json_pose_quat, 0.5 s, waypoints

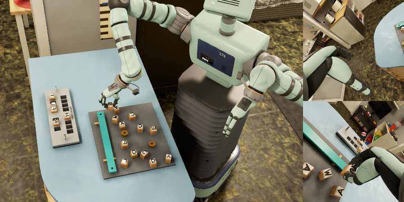R 536 -242 89, -1 0 -100, 81 -58 -1, 21, tips 14 22 104, 18 55 105, 4 56 105. L 484 284 336, 0 0 -100, -100 0 0, 81, tips 13 10 103, 18 -89 104, 3 -90 105. Base. Camera 1359 541 1308, -57 -39 -72, -63 77 8
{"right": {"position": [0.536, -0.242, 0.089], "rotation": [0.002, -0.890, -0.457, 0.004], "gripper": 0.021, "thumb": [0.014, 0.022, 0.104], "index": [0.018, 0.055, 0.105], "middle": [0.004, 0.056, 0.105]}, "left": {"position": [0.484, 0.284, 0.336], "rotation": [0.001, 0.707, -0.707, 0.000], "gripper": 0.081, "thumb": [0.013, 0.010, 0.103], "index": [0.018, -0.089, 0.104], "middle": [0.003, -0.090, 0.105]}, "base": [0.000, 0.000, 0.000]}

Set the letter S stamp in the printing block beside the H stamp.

{"right": {"position": [0.677, -0.339, 0.087], "rotation": [-0.001, -0.886, -0.464, 0.000], "gripper": 0.006, "thumb": [0.015, 0.043, 0.097], "index": [0.017, 0.041, 0.101], "middle": [0.004, 0.051, 0.103]}}
